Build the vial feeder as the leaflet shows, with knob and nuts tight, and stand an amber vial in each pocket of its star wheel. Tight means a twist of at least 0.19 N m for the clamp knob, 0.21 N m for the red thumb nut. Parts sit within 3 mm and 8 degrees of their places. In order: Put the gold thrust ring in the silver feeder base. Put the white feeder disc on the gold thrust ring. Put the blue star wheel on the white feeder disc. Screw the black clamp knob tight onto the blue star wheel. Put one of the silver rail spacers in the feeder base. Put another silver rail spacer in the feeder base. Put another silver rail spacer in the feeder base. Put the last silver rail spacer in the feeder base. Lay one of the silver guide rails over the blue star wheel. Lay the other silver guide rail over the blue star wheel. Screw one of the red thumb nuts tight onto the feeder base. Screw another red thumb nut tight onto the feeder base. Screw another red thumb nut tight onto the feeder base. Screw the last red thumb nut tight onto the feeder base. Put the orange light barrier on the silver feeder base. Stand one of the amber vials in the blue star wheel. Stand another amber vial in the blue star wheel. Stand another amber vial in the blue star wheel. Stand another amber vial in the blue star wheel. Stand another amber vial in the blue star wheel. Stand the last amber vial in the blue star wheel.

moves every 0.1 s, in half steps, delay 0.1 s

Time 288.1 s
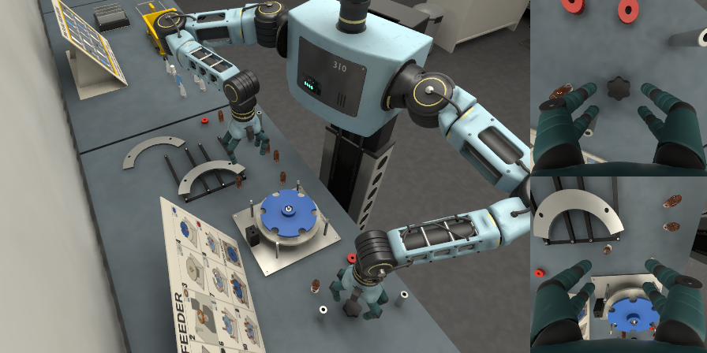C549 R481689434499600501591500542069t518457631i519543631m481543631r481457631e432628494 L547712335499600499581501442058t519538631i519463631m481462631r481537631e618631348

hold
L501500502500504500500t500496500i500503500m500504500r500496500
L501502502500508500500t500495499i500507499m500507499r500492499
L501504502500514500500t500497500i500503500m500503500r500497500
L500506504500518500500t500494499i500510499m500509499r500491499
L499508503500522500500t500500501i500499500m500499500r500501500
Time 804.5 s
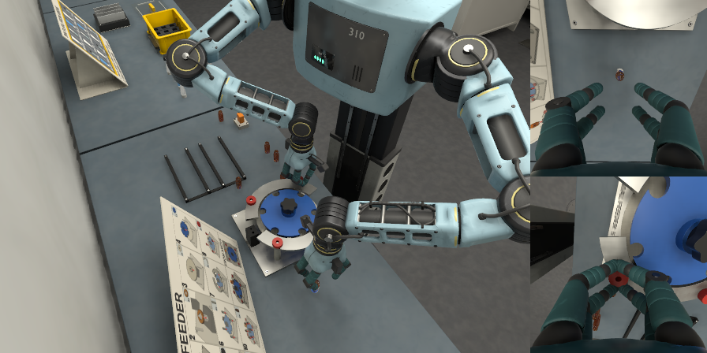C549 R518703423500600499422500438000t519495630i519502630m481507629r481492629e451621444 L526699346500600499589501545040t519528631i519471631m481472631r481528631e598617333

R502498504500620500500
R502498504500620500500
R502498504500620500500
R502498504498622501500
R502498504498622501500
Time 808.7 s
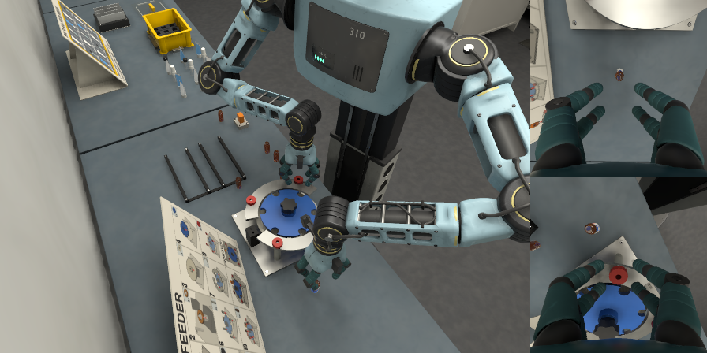C549 R518702421501600501600499493036t518474631i519526631m481526631r481474631e463652474 L526699346500600499589501545040t519528631i519471631m481472631r481528631e597617333

R499498503500394500500
R499498503500388500500
R501498502500386500500
R501498502500386500500
R501498502500386500500
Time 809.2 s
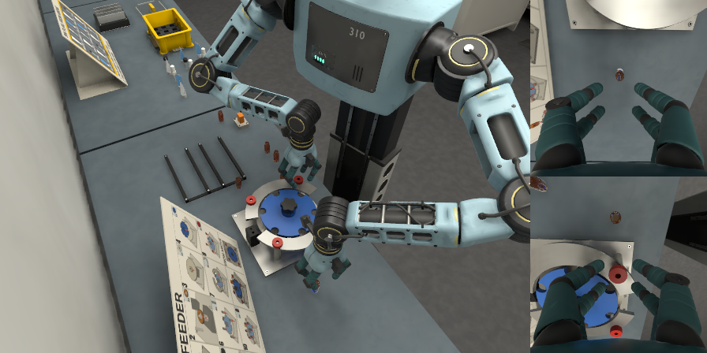C549 R519701421500600501582500557036t518474631i519526631m481526631r481474631e457646468 L526699346500600499589501545040t519528631i519471631m481472631r481528631e597617333

R499500503500384500500
R500500504502384499500e476456461
R500500504502384499500e479454459
R501500502500386500500
R501500502500386500500
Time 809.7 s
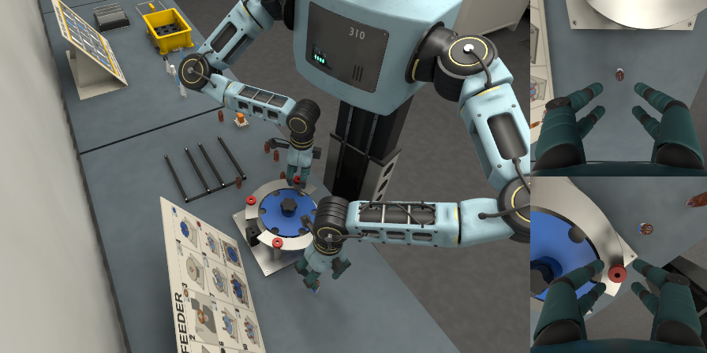C549 R520701422499600501526499597036t518474631i519526631m481526631r481474631e453639460 L526699346500600498589501545040t519528631i519471631m481472631r481528631e597617333

R501500502500386500500
R501498502500384500500
R501498502500384500500
R501498502500384500500
R501498502500386500500
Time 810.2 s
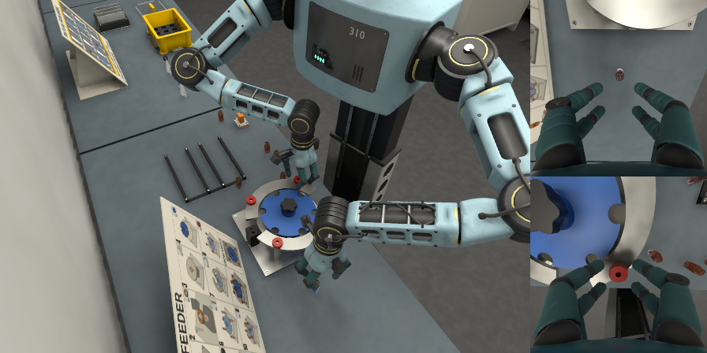C549 R520701423499600500443499582036t518474631i519526631m481526631r481474631e451630453 L526699346500600499589501545040t519528631i519471631m481472631r481528631e597617333

R502498504502386499500
R500500504502386499500
R499500503500384500500
R499500503500384500500
R501498502500384500500
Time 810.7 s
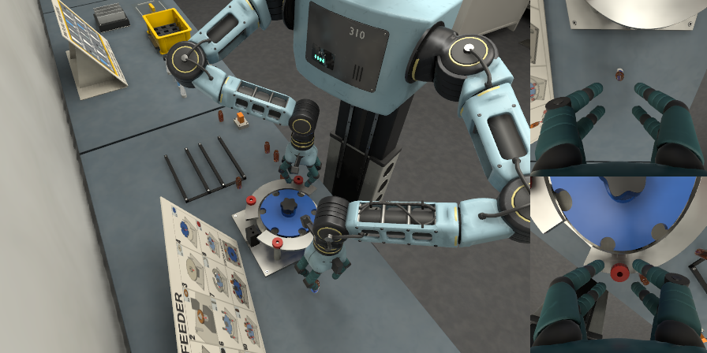C549 R519701423499600499402499519036t518474631i519526631m481526631r481474631e450622445 L526699346500600499589501545040t519528631i519471631m481472631r481528631e597617333

R500498504500386500500
R501498502500386500500
R499500503500386500500
R499500503500384500500
R501500502500384500500e520448463
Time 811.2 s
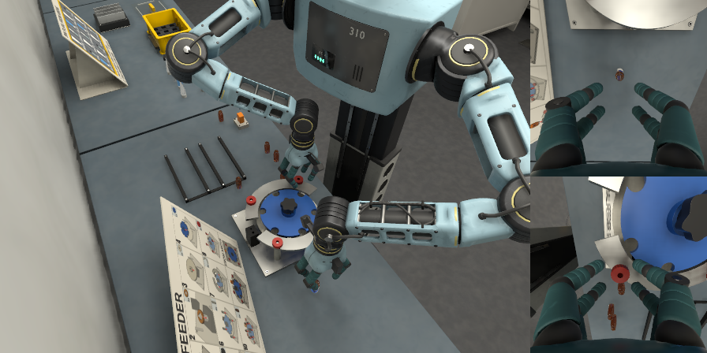C549 R518701423500600499417499444036t518474631i519526631m481526631r481474631e452613438 L526699346500600499589501545040t519528631i519471631m481472631r481528631e597617333

R501500502502384499500
R499500503502386499500
R499500503500386500500
R499500503500386500500
R499500503500384500500
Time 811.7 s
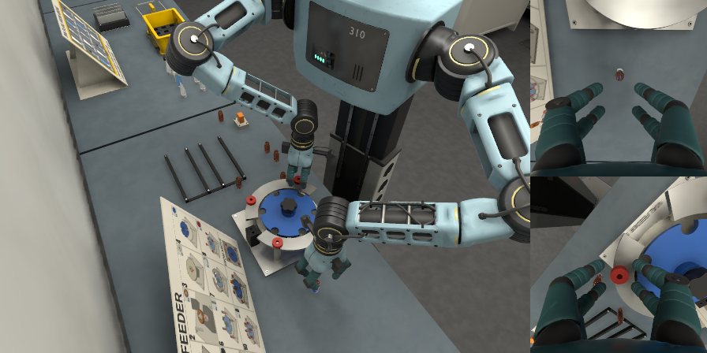C549 R518702422501600499482499402036t518474631i519526631m481526631r481474631e456604432 L526699346500600499589501545040t519528631i519471631m481472631r481528631e597617333

R499500503500384500500
R499500503500390500500
R499502503500410500500
R499504503500436500500
R499506503500464500500
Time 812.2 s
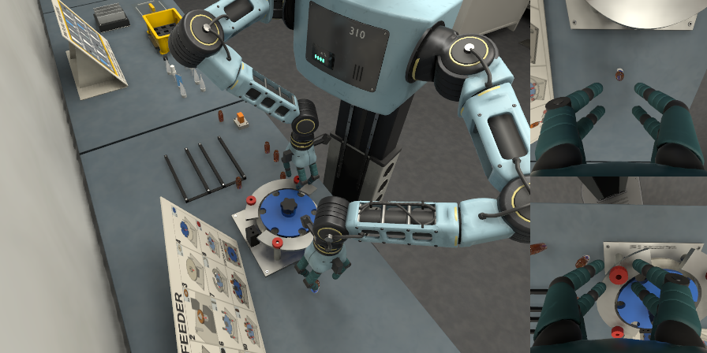C549 R518702421501600500549499413036t518474631i519526631m481526631r481474631e462595426 L526699346500600499589501545040t519528631i519471631m481472631r481528631e597617333

hold
R499504503
hold
hold
hold
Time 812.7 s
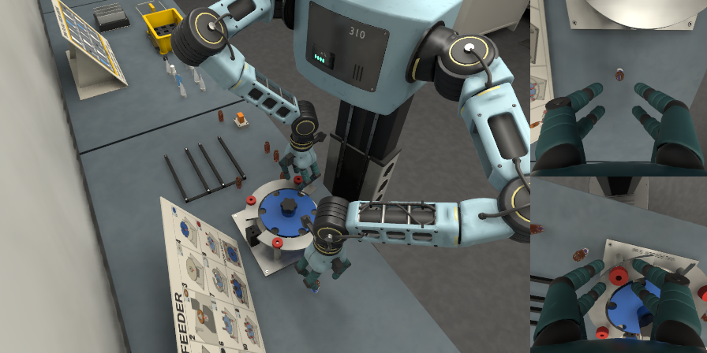C549 R517703421501600500567499425036t518474631i519526631m481526631r481474631e463594425 L526699346500600499589501545040t519528631i519471631m481472631r481528631e597617333

Rt500502500i500498500m500497500r500502500
Rt500505500i500495500m500495500r500505500
R501502502m500495500
Rt500505500i500495500m500495500r500505500
Rt500505500i500495500m500495500r500505500
R500500504500504500500t500505500i500495500m500495500r500505500
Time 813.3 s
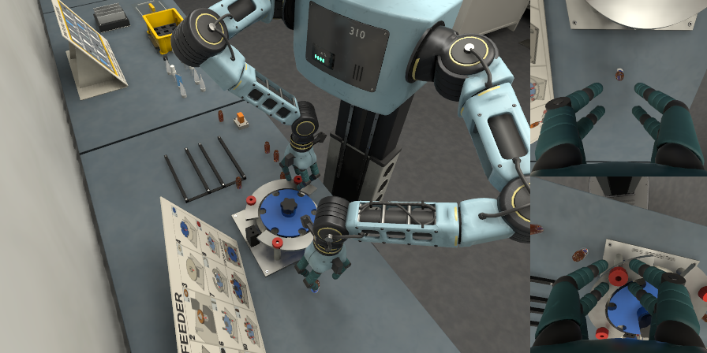C549 R518703421501600500566499425025t518479631i519521631m481521631r481479631e464594425 L526699346500600499589501545040t519528631i519471631m481472631r481528631e597617333

R500500504500534500500t500505500i500495500m500495500r500505500
R500500504500568500500t500505500i500495500m500495500r500505500
R499500503500596500500t500505500i500495500m500495500r500505500
R499498503500610500500t500505500i500495500m500495500r500505500
R499498503500614500500t500505500i500495500m500495500r500505500
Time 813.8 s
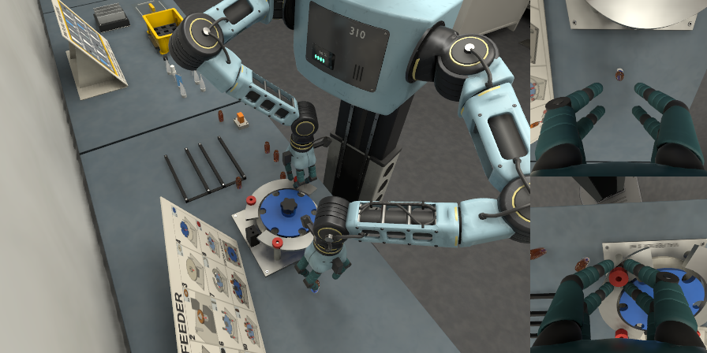C549 R517703421501600500537499407011t518487631i519514631m481514631r481486631e461597427 L526699346500600499589501545040t519528631i519471631m481472631r481528631e597617333

R499500503500616500500t500505500i500495500m500495500r500505500
R499500503500616500500t500505500i500495500m500495500r500505500
R499502503498616501500t500505500i500495500m500499500r500505500
R499500503498616501500t500501499i500498499m500497498r500502499
R499500503498616501500t500504497i500494497m500492496r500506497
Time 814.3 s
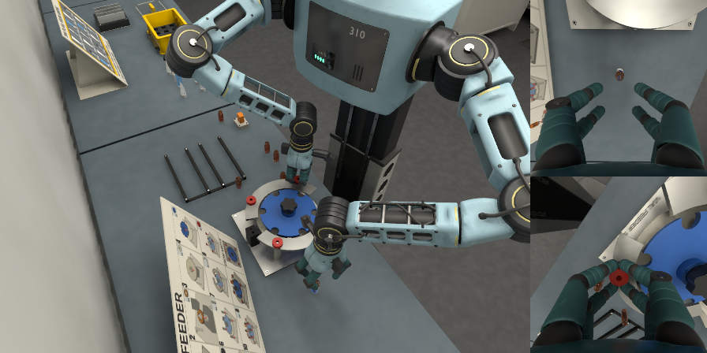C549 R517703423501600499460500408000t518493632i519508631m481510632r481492631e455607433 L526699346500600499589501545040t519528631i519471631m481472631r481528631e597617333

R499500503500616500500t500507496i500490495m500487494r500510495
R499500503500616500500t500508496i500489495m500487495r500510495
R500500504500616500500r500510495
R500500504500616500500i500490495m500488495r500510495
R500500504500616500500t500507497
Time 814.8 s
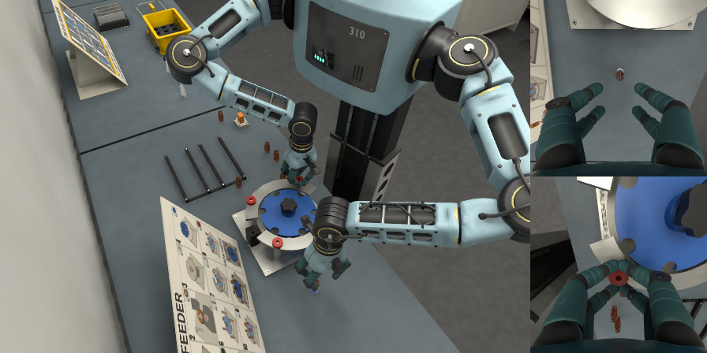C549 R518703423500600499407500464000t519494630i519506630m481507630r481494630e451616440 L526699346500600499589501545040t519528631i519471631m481472631r481528631e597617333

R500500504500616500500e494540532
R500500504498616501500e497540533
R500498504498616501500
R502498504500616500500
R502498504500616500500
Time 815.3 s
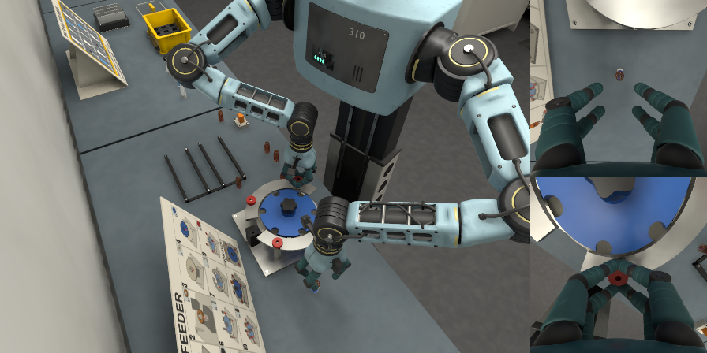C549 R519703423499600499409499540000t519494630i519505630m481506630r481494630e450625448 L526699346500600499589501546040t519528631i519471631m481472631r481528631e598617333

R502498504500616500500
R502498504500614500500
R502498504500614500500
R502498504500616500500
R502498504500616500500
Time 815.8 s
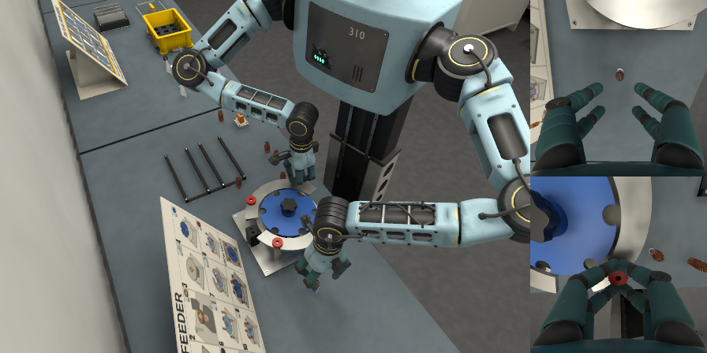C549 R520703422499600501457499590000t519494630i519505630m481506630r481494630e451633456 L526699346500600499589501545040t519528631i519471631m481472631r481528631e598617333

R502498504501616502500
R502498504501616502500
R501498502498616501500
R501498502498616501500
R501498502498616501500e522532534
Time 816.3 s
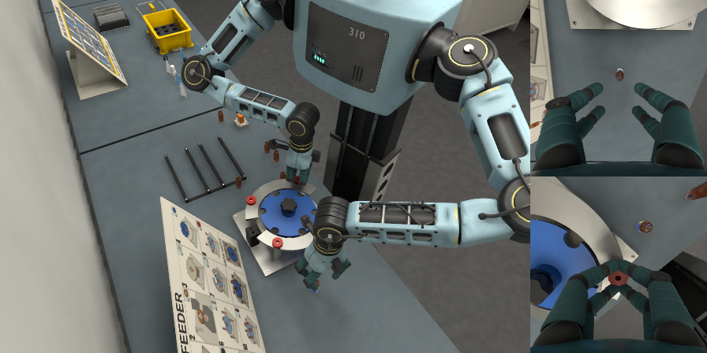C549 R520703421500600501541499591000t519494630i519505630m481506630r481494630e455642463 L526699346500600499589501545040t519528631i519471631m481472631r481528631e598617333

R501498502500616500500e522532531
R501498502500616500500
R502498504500616500500
R502498504500616500500
R502498504500616500500
